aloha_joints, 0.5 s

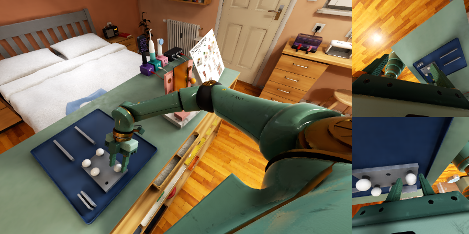R joints 72 22 -92 78 -96 72 88, 439 -7 47, -26 49 -83, -88 -48 0, 44. L joints 130 72 -96 112 -127 144 -134, 370 370 393, 1 0 -100, 87 -50 0, 110. Torso joints 381. Base. Head -36 47. Camera 116 -46 577, 55 -40 -73, -59 -81 0
[2.265, 1.255, -1.674, 1.946, -2.208, 2.510, -2.335, 1.00, 1.258, 0.384, -1.611, 1.364, -1.674, 1.251, 1.536, 0.40, 0.381, 0.000, 0.000, 0.000, -0.627, 0.821]

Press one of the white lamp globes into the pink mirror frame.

[2.264, 1.254, -1.674, 1.946, -2.208, 2.509, -2.335, 1.00, 1.251, 0.377, -1.613, 1.355, -1.676, 1.246, 1.538, 0.04, 0.381, 0.000, 0.000, 0.000, -0.626, 0.821]
